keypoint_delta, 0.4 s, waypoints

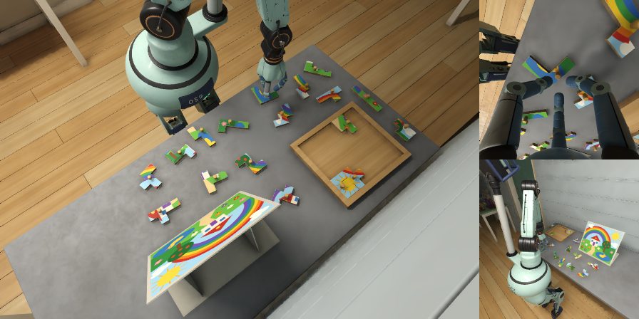R 92 869 679, 1 100 0, 67 0 -74, 26, tips 0 -21 147, 18 11 147, -18 10 147. Base. Camera 932, -2 91 42, 100 2 0

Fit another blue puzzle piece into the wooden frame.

R500535504495500501501500494i500500500m500500500 B500500500
